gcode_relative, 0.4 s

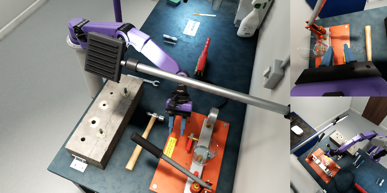R 357 656 192, 61 17 -78, 13 -98 -12, 34. Camera 774 696 983, -54 -22 -81, -38 93 0

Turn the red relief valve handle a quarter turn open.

G91 G1 X-28.4 Y22.6 Z-48.7 A11.4 B12.1 C0.6 S34.0
